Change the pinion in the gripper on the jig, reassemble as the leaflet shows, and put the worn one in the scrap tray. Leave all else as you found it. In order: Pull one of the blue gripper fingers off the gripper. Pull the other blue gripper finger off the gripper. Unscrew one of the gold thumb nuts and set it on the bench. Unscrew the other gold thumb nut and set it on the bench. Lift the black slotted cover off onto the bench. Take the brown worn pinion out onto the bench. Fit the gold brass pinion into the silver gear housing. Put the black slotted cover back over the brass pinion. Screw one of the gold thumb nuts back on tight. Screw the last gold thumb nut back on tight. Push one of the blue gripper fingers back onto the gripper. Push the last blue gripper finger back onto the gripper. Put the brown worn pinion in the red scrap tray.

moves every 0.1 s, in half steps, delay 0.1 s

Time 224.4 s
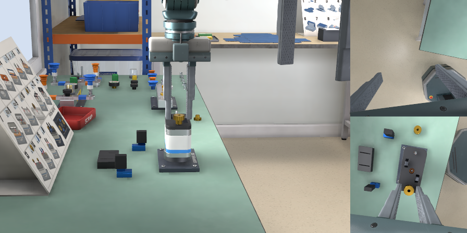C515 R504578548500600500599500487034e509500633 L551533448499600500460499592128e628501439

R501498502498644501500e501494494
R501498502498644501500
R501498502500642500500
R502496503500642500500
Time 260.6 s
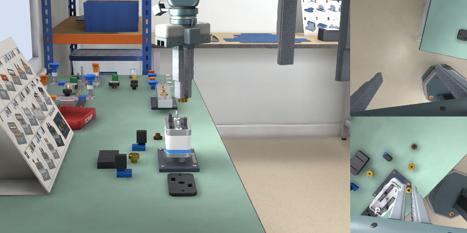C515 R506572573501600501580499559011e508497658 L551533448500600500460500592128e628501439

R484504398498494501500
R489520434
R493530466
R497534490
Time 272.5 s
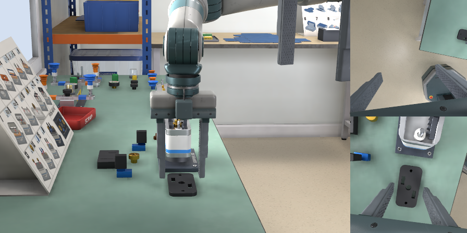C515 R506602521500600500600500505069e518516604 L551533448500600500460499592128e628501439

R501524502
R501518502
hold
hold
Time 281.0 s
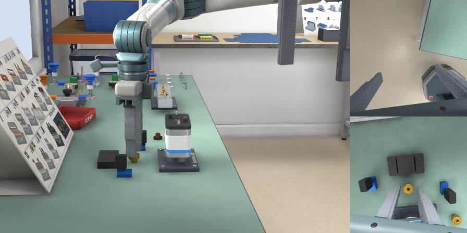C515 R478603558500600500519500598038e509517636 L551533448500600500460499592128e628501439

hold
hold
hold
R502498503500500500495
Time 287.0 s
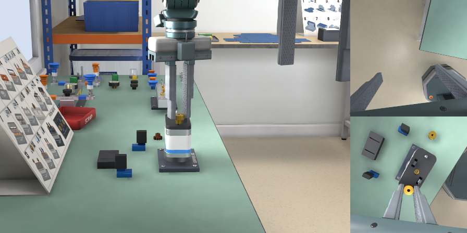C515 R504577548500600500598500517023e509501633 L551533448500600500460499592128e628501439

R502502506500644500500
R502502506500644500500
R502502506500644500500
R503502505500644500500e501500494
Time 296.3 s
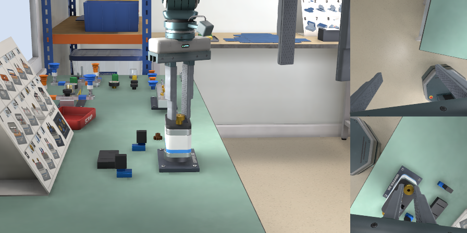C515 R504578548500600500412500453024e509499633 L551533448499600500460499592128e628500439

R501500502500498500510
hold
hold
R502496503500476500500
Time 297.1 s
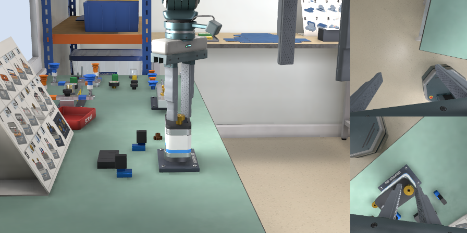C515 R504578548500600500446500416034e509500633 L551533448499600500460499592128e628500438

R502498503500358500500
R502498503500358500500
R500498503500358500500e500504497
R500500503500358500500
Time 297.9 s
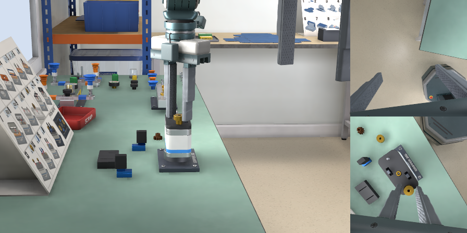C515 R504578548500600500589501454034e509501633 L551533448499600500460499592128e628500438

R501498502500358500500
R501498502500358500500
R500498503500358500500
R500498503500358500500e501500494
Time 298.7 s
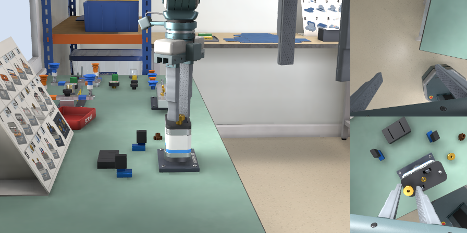C515 R504578548499600500538501592034e509502633 L551533448500600500460499592128e628500438

R500498503500358500500
R501498504500358500500
R502498503501358502500
R501498502501358502500
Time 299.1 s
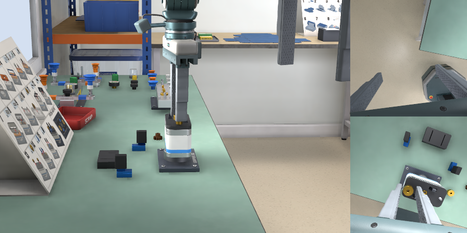C515 R504578548500600499467500595034e508502634 L551533448500600500460499592128e628500438

R501498502501356502500
R501498502500382500500
R502498503500426500500
hold
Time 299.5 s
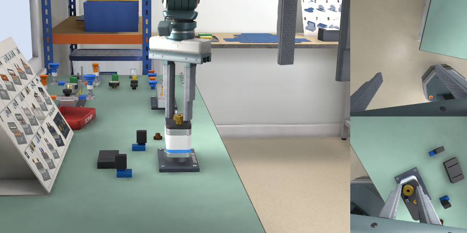C515 R504578548500600500411500546034e509503633 L551533448499600500460499592128e628500438

hold
hold
hold
R501498502500500500495
hold
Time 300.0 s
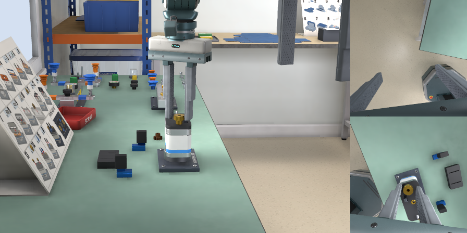C515 R504578548500600500408500538034e509503633 L551533448500600500460499592128e628500438

R501498502500500500495
hold
R500498503500500500495
hold
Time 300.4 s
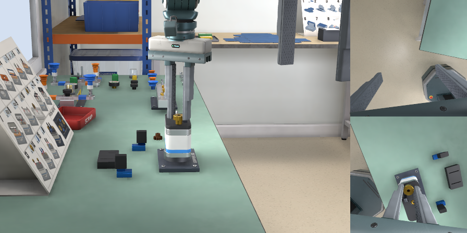C515 R504578548500600500408500538024e509503633 L551533448500600500460499592128e628500438

R501498502500508500495
R502498503500546500500
R502498503500590500500e500496497 Le492502503
R502498503500622500500
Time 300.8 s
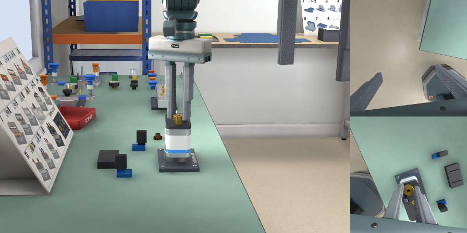C515 R504578548500600500414500551024e509503633 L551533448500600500460499592128e628500438

R502498503500636500500
R501498504500640500500
R501498504500642500500
R501498504500642500500
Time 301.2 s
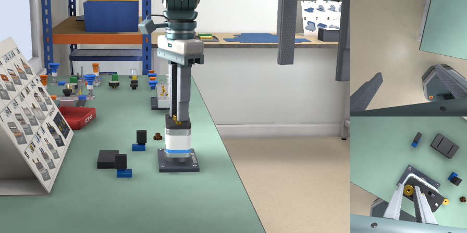C515 R504578548500600500474500597024e509502633 L551533448499600500460499592128e628500439

R501498504500644500500
R501498504500644500500
R501498504500644500500e500498497
R501498504500642500500 Le490504503
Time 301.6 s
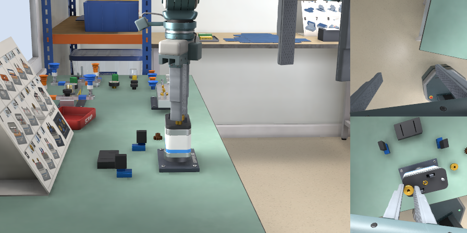C515 R504578548500600500545500589024e509502633 L551533448499600500460499592128e628500439

R501500504500642500500
R501500504500642500500
R502500503500644500500
R503500505500644500500e501494494
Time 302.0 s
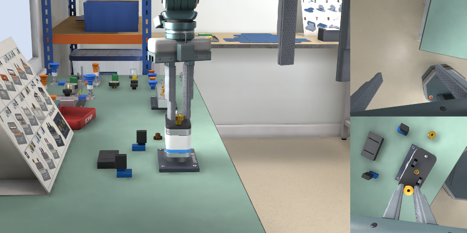C515 R504578548500600500596500527024e509502633 L551533448500600500460499592128e628501439

R503500505500642500500
R503500505500642500500
R502500506500642500500
R502500506500642500500
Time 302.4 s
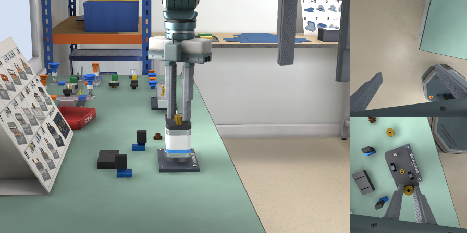C515 R504578548500600500579500439024e509500633 L551533448500600500460499592128e628501439

R501500504500644500500
R502500503500644500500
R502500503500644500500
R502500503500642500500
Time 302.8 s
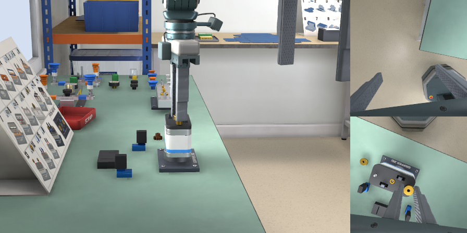C515 R504578548500600500507500400024e509500633 L551533448500600500460499592128e628501439

R502500503500642500500
R502500503500642500500e501496492
R502500503499636498500
R502500503499596498500
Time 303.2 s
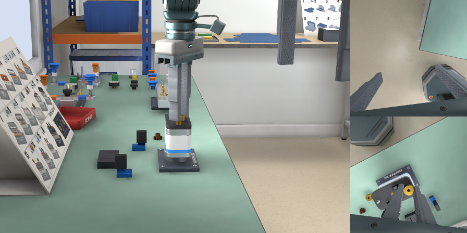C515 R504578548500600500432500427024e509499633 L551533448500600500460499592128e628501439

R502500503500552500500
hold
R502500503500506500500
hold
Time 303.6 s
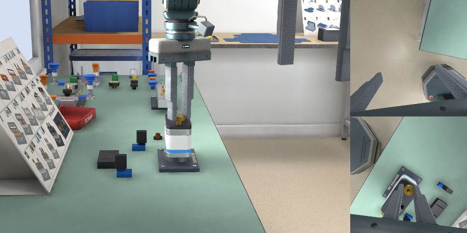C515 R504578548500600500412500452024e509499633 L551533448500600500460499592128e628501439

hold
hold
R502500503500498500514
R502500503500498500510
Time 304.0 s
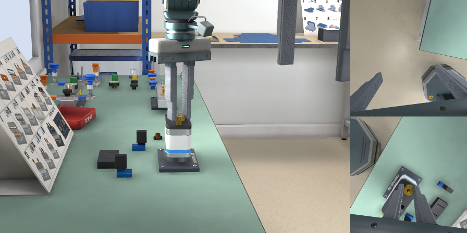C515 R504578548500600500412500453038e509499633 L551533448500600500460499592128e628501439

hold
hold
R500496503500474500500
R500496503500432500500
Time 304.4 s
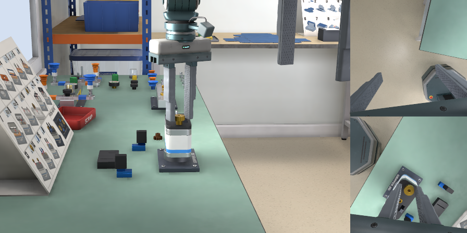C515 R504578548500600500413500450034e509499633 L551533448500600500460499592128e628501439

R501498502500392500500
R501498502500368500500
R501498502500360500500
R502498503500358500500
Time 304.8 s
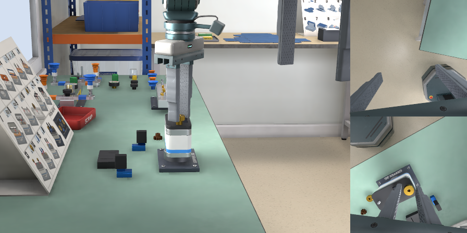C515 R504578548500600500455500411034e509500633 L551533448500600500460499592128e628501439

R502498503500358500500e500504497
R502498503500358500500
R500498503500358500500
R501498502500358500500
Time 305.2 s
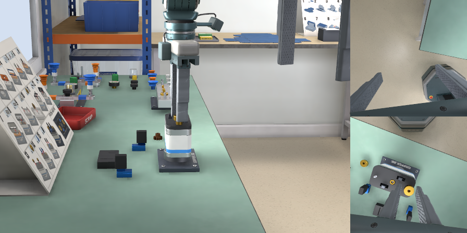C515 R504578548500600500545500411034e509501633 L551533448499600500460499592128e628501439

R501498502500358500500
R501498502500356500500
R502498503500356500500
R501498504500358500500e500500497
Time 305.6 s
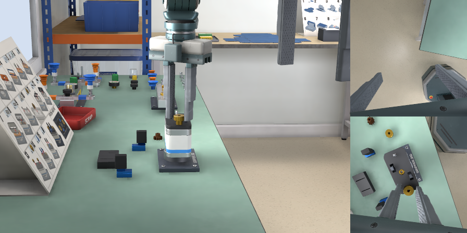C515 R504578548500600500593501463034e509501633 L551533448500600500460499592128e628501439

R501498504500358500500
R500498503500358500500
R501498502499358498500
R501498502500358500500
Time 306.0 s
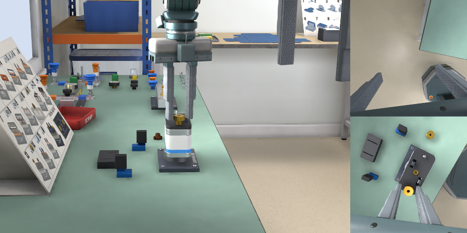C515 R504578548500600500585500553034e509501633 L551533448500600500460499592128e628501439

R502498503500358500500
R502498503500356500500
R502498503500356500500
R500498503500358500500
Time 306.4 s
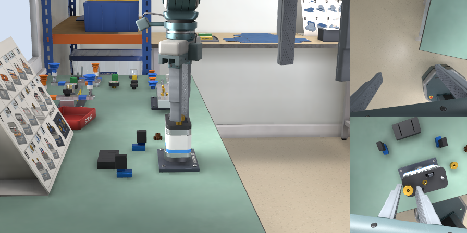C515 R504578549500600500518500598034e508502634 L551533448500600500460499592128e628501439

R500498503500358500500
R500496503500358500500e501498492
R501496502500358500500
R501496502501358502500
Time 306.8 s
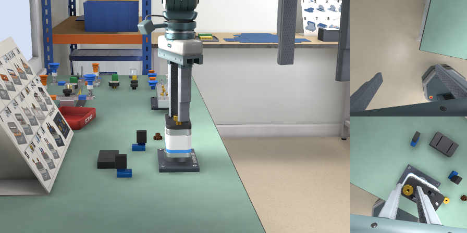C515 R504578548500600500440500580034e508502634 L551533448500600500460499592128e628501439

R502498503501382502500
R502498503500426500500
R502498503500466500500
hold
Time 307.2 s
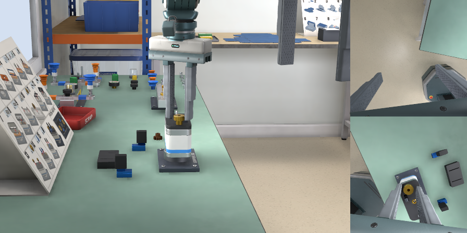C515 R504578548500600500409500540034e509502633 L551533448500600500460499592128e628501439

hold
R501498502
R501498502498500501495
hold
R501498502500500500495
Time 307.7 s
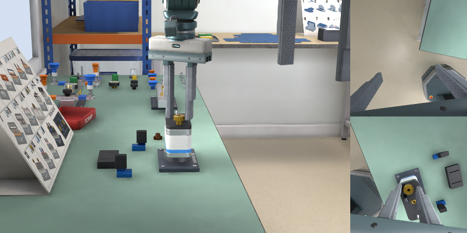C515 R504578548500600500408500538029e509502633 L551533448500600500460499592128e628501439

hold
R500498503500500500495
hold
R501498504500508500495
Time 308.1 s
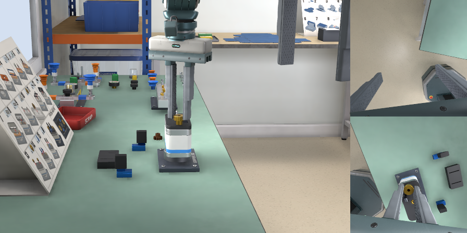C515 R504578548500600500408500538023e509502633 L551533448500600500460499592128e628501439

R502498503500546500500
R502500503500590500500
R502500503500622500500
R502500503500636500500
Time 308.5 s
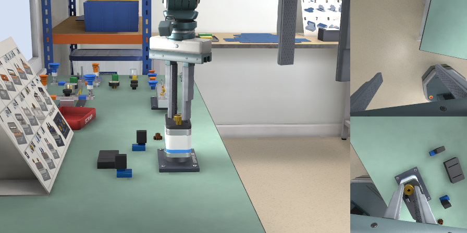C515 R504578548500600500424500565023e509502633 L551533448500600500460499592128e628501439

R502500503500642500500e500500497
R501500504500642500500
R501500504500642500500
R501500504500642500500
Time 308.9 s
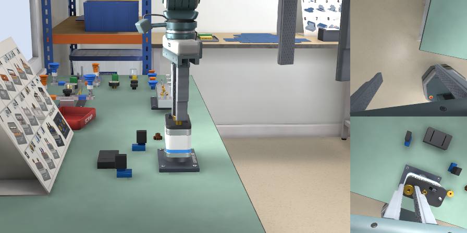C515 R504578548500600500485500599023e509502633 L551533448499600500460499592128e628501439

R501500504500644500500e500498497 Le492502503
R501500504500644500500
R501500504500644500500
R502500506500642500500
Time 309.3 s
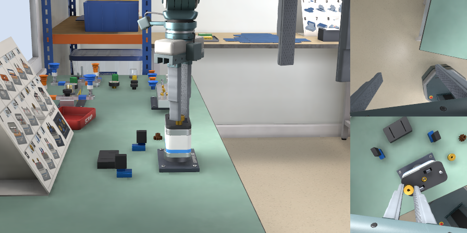C515 R504578548500600500570500571023e509502633 L551533448500600500460499592128e628501439

R502500506500642500500
R502500506500642500500
R502500506500644500500
R502500506500644500500
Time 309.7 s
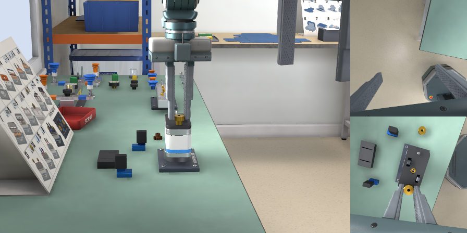C515 R504578548500600500600500496023e509501633 L551533448500600500460499592128e628501439

R502500506500642500500e500496497
R502500506500642500500
R502500506502642499500
R502500506502644499500
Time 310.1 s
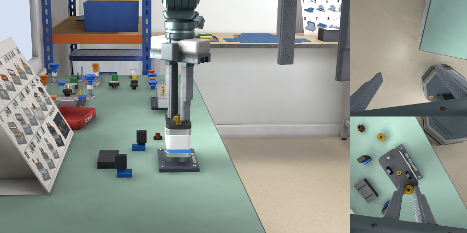C515 R504578548500600499565500424023e508501634 L551533448499600500460499592128e628500438

R502500506502644499500
R502500506500642500500
R502500506500642500500e501498494
R502500506500642500500
